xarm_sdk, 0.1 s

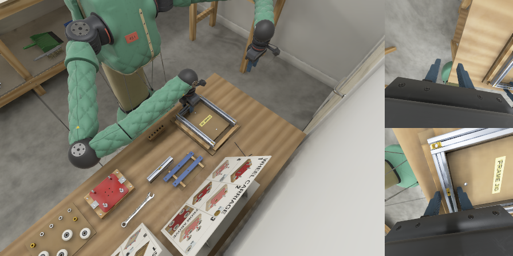R 575 -75 44, 0 0 -100, 100 -1 0, 40. L 691 272 152, -1 0 -100, -1 -100 0, 40. Base. Camera 1018 -549 974, -32 37 -87, 74 67 2
right.set_servo_cartesian([575.1, -75.2, 43.9, 179.8, -0.1, 89.6])
right.set_gripper_position(307)
left.set_servo_cartesian([691.3, 271.8, 151.7, 179.9, 0.3, -0.4])
left.set_gripper_position(308)
base.move(0.0, 0.0, 0.0)

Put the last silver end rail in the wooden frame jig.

right.set_servo_cartesian([575.5, -75.1, 48.5, 179.9, -0.2, 89.5])
left.set_servo_cartesian([691.6, 271.6, 151.5, 179.9, 0.3, -0.4])
base.move(0.0, -0.1, 0.0)
